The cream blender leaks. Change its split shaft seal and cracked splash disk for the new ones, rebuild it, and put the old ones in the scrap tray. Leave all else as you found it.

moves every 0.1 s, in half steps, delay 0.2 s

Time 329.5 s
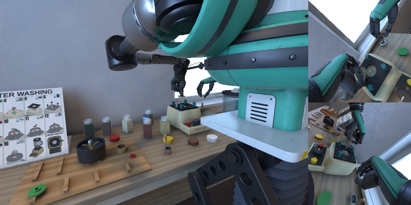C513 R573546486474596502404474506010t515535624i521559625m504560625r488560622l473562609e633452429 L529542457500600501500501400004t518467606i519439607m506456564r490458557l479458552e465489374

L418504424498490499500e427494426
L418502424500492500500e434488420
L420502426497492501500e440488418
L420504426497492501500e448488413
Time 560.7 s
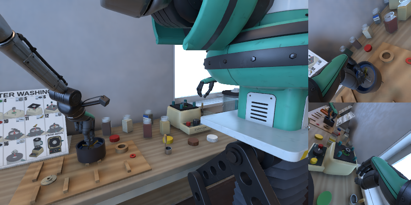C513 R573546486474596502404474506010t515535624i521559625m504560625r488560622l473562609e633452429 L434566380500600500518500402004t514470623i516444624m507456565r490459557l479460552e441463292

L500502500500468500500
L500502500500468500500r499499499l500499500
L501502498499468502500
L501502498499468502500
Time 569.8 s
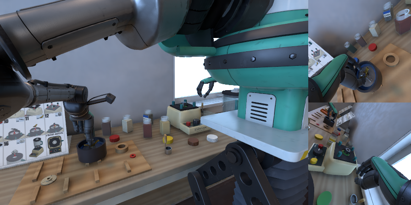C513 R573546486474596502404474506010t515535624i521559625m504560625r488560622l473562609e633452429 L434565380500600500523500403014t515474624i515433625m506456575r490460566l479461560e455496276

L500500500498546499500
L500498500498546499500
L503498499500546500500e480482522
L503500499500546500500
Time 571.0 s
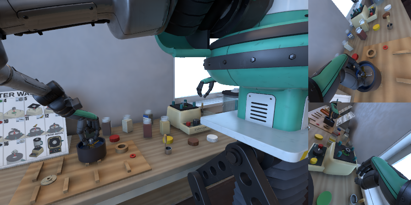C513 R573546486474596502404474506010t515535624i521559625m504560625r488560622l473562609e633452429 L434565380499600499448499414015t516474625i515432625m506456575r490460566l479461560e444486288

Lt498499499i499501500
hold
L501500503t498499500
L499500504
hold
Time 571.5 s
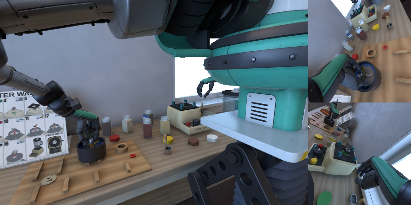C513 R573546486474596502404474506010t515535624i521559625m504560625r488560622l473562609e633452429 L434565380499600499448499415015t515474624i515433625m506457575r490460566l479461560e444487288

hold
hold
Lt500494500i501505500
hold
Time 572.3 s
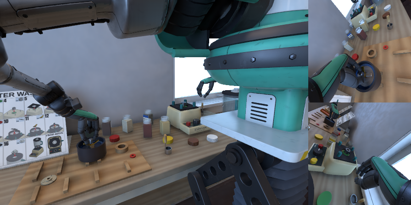C513 R573546486474596502404474506010t515535624i521559625m504560625r488560622l473562609e633452429 L434565381499600499448499415005t515467625i515438626m506457575r490460566l479461560e444486289

L500502500t501494498i501506498m500500499r500500499
Lt501489496i502511496m500500497r500500497l500500498
L500502500t501485495i502515495l501500497
Lm500500497r500500497
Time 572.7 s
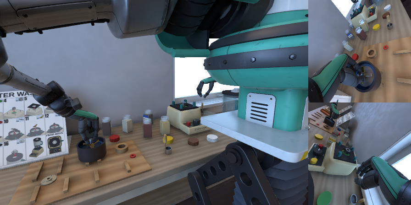C513 R573546486474596502404474506010t515535624i521559625m504560625r488560622l473562609e633452429 L434566381499600500448499415003t515466625i516440625m506456573r490460565l479461559e444486289

Lt501485495m500500497r500500497l501499497
L500502500i502514495m500500497r500500497
Lm500500497r500500497l500500498
Lm500500497r500500497l500500498
L501500498500498500500
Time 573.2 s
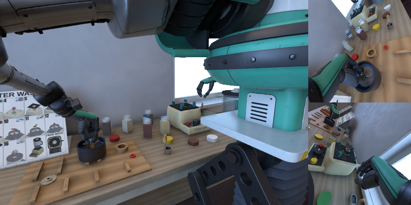C513 R573546486474596502404474506010t515535624i521559625m504560625r488560622l473562609e633452429 L434566381499600500448499415002t515465624i516441625m507456569r490460561l479461555e444486289

L501500498500494500500m500500497r500499498l500499498
L501502498500486500500
L500502500500478500500m500500497r500499498l500499498
L501502498500470500500
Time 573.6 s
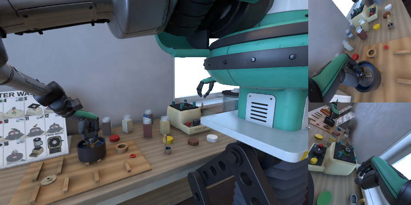C513 R573546486474596502404474506010t515535624i521559625m504560625r488560622l473562609e633452429 L434566381499600500452499412002t515465624i516441625m507456565r490459558l479460552e445487288

L499502497500466500500
L498500499500466500500t503486495m500499499r499498499l500499500
L498502499500466500500
L500502500500464500500
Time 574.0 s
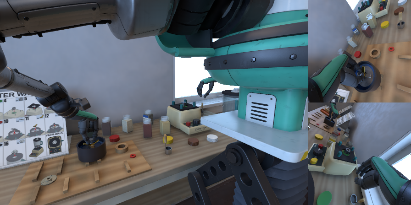C513 R573546486474596502404474506010t515535624i521559625m504560625r488560622l473562609e633452429 L434566381499600500469499405002t513465624i516441625m507456563r491459557l478459551e447489284

L501502498500464500500
L501500498500466500500
L499500497500466500500
L499502497500464500500
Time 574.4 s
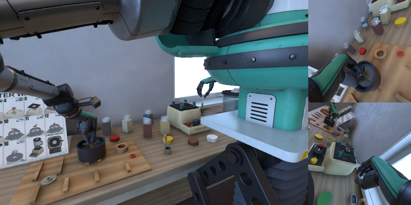C513 R573546486474596502404474506010t515535624i521559625m504560625r488560622l473562609e633452429 L434566381500600500493500400002t514465624i516441625m507455563r490457556l478458551e450490280

L501502498500464500500
L501502498500466500500
L501502498499466502500t504485495
L500502500499464502500
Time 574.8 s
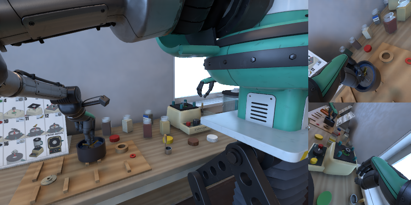C513 R573546486474596502404474506010t515535624i521559625m504560625r488560622l473562609e633452429 L435566381500600500518500402002t514465624i516441625m507455563r490457556l478458551e453493277

L500502500500464500500
L501502498500466500500
L501502498500466500500
L501500498500466500500
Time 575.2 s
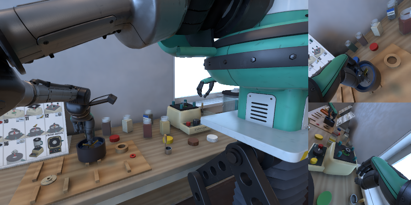C513 R573546486474596502404474506010t515535624i521559625m504560625r488560622l473562609e633452429 L435566381500600500541500409002t514465624i516441625m507455563r490457556l478458551e457500276

L501502498500464500500
L501502498500464500500
L501502498500466500500
L501502498498466499500
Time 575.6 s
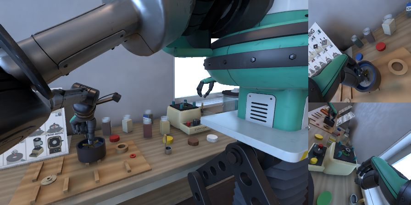C513 R573546486474596502404474506010t515535624i521559625m504560625r488560622l473562609e633452429 L435566381499600500565501424002t515465624i516441625m507455563r490457556l478458551e461507277

L501502498498466499500
L500502500500464500500
L498502499499466502500
L501502498500466500500
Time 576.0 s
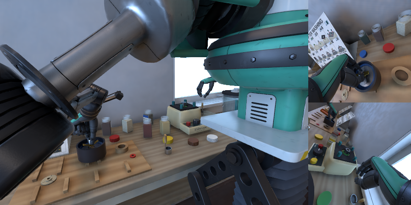C513 R573546486474596502404474506010t515535624i521559625m504560625r488560622l473562609e633452429 L435566381500600500579500439002t515465624i516441625m507455563r490457556l478458551e463514281

L501502498498466499500
L501502498498464499500
L498502499500464500500
L498502499500466500500t504486495
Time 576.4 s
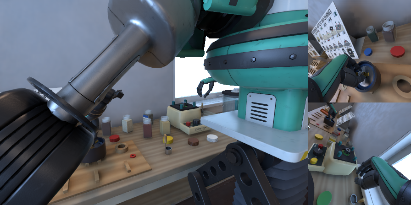C513 R573546486474596502404474506010t515535624i521559625m504560625r488560622l473562609e633452429 L435566381500600500592500460002t515465624i516441625m507455563r490457556l478458551e466520285

L499502497500468500500
L501502498498472499500
L500502500498480499500
L500502500500488500500
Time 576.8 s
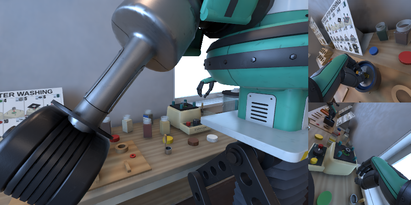C513 R573546486474596502404474506010t515535624i521559625m504560625r488560622l473562609e633452429 L435566380499600501599501483002t517465624i516441625m507455563r490457556l478458551e468525291

Lt501486496
hold
L500502500498500499500
hold
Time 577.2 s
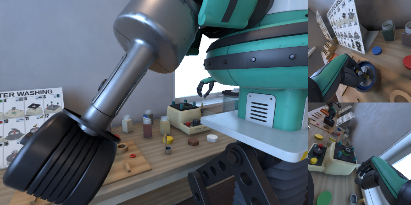C513 R573546486474596502404474506010t515535624i521559625m504560625r488560622l473562609e633452429 L435566380499600501600501491002t516465624i516441625m507455563r490457556l478458551e469527293

hold
L500500500500500500500t501488496i502511496
Lt500496499i500504499
Lt500501500i500499500
Lt500501500i500499500
Lt500502500i500499500
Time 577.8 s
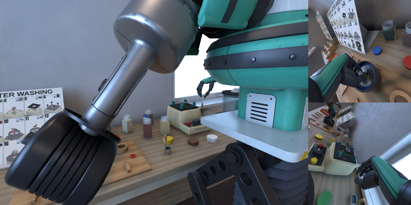C513 R573546486474596502404474506010t515535624i521559625m504560625r488560622l473562609e633452429 L435566381500600500600500491005t516467624i516439625m507455563r490457556l478458551e469527293

Lt500502500i499498500
Lt500505500i499495500m500500501r500500501l500500501
Lt500505500i500494500m500502504r500500503l501502503
Li500496500m500501504r500501503l500501503
Lt499502500m500501507r500502506l501502505
hold
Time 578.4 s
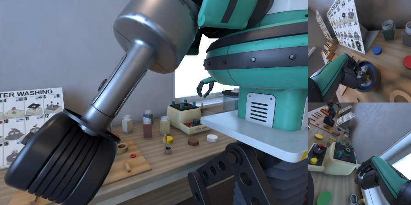C513 R573546486474596502404474506010t515535624i521559625m504560625r488560622l473562609e633452429 L435566380500600500600500491012t516472624i515433625m507456565r490458558l478460553e469527293

L500500500500506500500m500500503r500500504l500500503
L500500500500514500500m499500502r500500502l500500502
L500500500500524500500m499500502r500500502l500500502
L500500500500534500500m500500502
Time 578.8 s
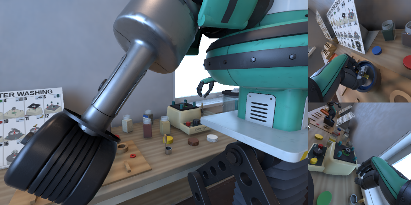C513 R573546486474596502404474506010t515535624i521559625m504560625r488560622l473562609e633452429 L435566381500600500599500487014t515473624i515432626m507457571r490459564l478460558e469526292

L498498499500542500500m500500502r500500501
L500498500500546500500
L500498500500546500500m500499501
L500498500500546500500e482458466
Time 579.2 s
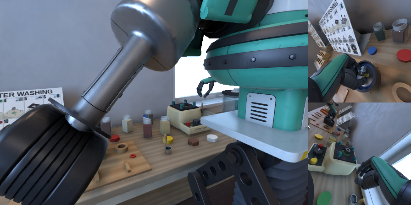C513 R573546486474596502404474506010t515535624i521559625m504560625r488560622l473562609e633452429 L435566380500600500593500464014t515473624i515432626m506457573r490459566l478461559e466520285

L500498500500546500500e480456469
L500498500500546500500e482456473
L500500500501546498500e483458479
L497498501501546498500
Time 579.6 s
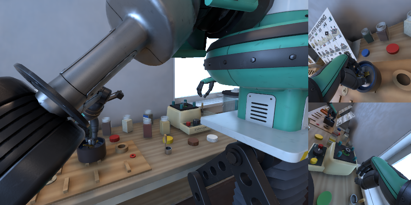C513 R573546486474596502404474506010t515535624i521559625m504560625r488560622l473562609e633453429 L435566380499600499577500436014t515473624i515432626m506456574r490459566l478461559e463512279

L500500500500546500500
L500498500500544500500
L500500500500544500500
L499498502501546498500
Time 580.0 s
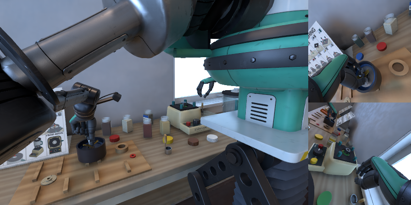C513 R573546486474596502404474506010t515535624i521559625m504560625r488560622l473562609e633453429 L435566380499600499552500415014t515473624i515432626m506456574r490459566l478461559e458503276

L500500500501546498500
L500500500500546500500
L500500500500546500500e482476512
L499498502500546500500e486490513
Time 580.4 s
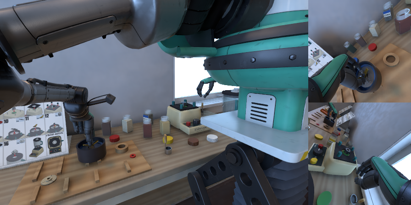C513 R573546486474596502404474506010t515535624i521559625m504560625r488560622l473562609e633453429 L435566380500600500523500403014t515473624i515432626m506456574r490459566l478461559e453494277

L499498502500546500500
L500498500498546499500
L500498500498546499500
L500498500500546500500
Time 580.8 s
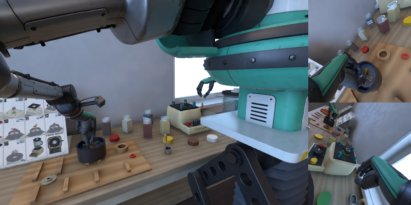C513 R573546486474596502404474506010t515535624i521559625m504560625r488560622l473562609e633453429 L434566381499600500491500400014t515473624i515432626m506456574r490459566l478461559e450492280

L500498500500546500500
L500498500500542500500
L500498500500532500500
L498500499500522500500
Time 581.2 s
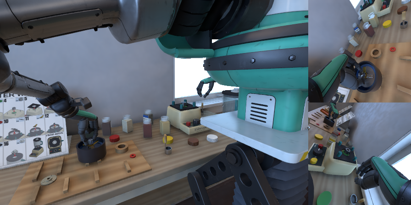C513 R573546486474596502404474506010t515535624i521559625m504560625r488560622l473562609e633453429 L434565381499600499460499408014t515474625i515432626m506456574r490459566l478461559e446490286

hold
L500500500500504500500
hold
hold
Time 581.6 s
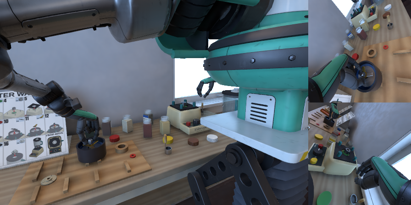C513 R573546486474596502404474506010t515535624i521559625m504560625r488560622l473562609e633453429 L434565380499600500448499414014t515473624i515432626m506456574r490459566l478461559e445489288

hold
L499500497t500495500i500505500
hold
L502498497t500495500i500506500
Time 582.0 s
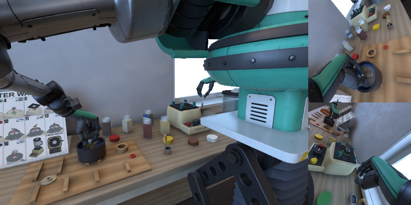C513 R573546486474596502404474506010t515535624i521559625m504560625r488560622l473562609e633453429 L434566380499600500448499415010t515471625i515435626m506456574r490459566l478461559e445489288

L501498498t500495500i501506500
L501500498498498499500t500495500i501506500
L500500500498494499500t500499500i500503500
L500500500500486500500t501494498i501507498
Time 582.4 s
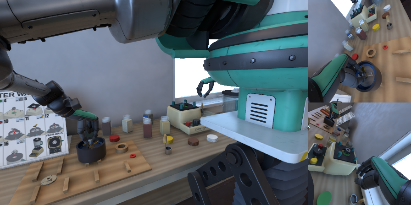C513 R573546486474596502404474506010t515535624i521559625m504560625r488560622l473562609e633453429 L434565380499600499448499414005t515468625i516439626m506456574r490459566l478461559e446490287

L501502498500476500500t502489496i502511496m500500497r500500497l501500497
L501502498500468500500t502484494i502514494
L501502498500466500500t502485495m500500497r500500497
L500500500502464501500t502489497i501510497m500500497r500500497l501500498
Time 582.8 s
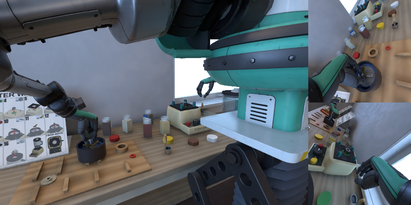C513 R573546486474596502404474506010t515535624i521559625m504560625r488560622l473562609e633453429 L434566380500600499462499408003t514467624i516442625m506456572r490459563l479461557e447491284

L500500500502464501500t502493499i501506499m500500497l500500498
L500502500500464500500m500500497r500500497l500500498
L500502500500464500500t502492498i501507498m500500497l500499498
L500502500500464500500t503490497i501508497m500500497r500499498l500499498
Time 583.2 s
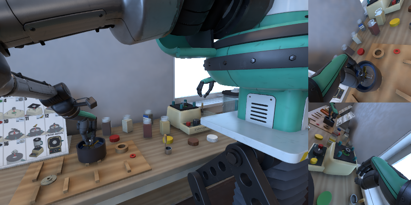C513 R573546486474596502404474506010t515535624i521559625m504560625r488560622l473562609e633453429 L434566380499600499486499401003t514467625i516441626m507456568r490460560l479461555e450492280

L501502498500464500500t503488497i501509497m500500497r500499498l500499498
L501502498500464500500t504487496i502511496m500500497r500499498
L501502498500464500500t504486496i502512496m500499498l500499499
L502502501500462500500t503485495i502514495r500499499l500499499
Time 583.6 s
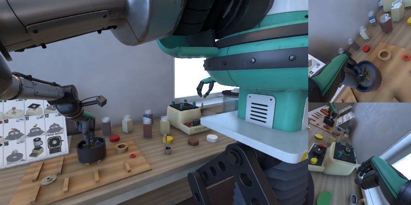C513 R573546486474596502404474506010t515535624i521559625m504560625r488560622l473562609e633453429 L434566380500600500511500401003t514466624i516442625m507456564r490459558l479459552e453495277

L502502501500462500500t503485495m500500499r500499499
L502502501500464500500i502513495
L500502500499464502500r499499499
L500502500499464502500
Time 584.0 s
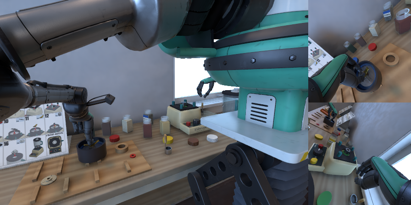C513 R573546486474596502404474506010t515535624i521559625m504560625r488560622l473562609e633453429 L434566380500600500536500407002t514466624i516442625m507455563r490458556l478458551e457500276

L500500500500464500500
L500502500500464500500
L500502500500464500500
L500502500500462500500
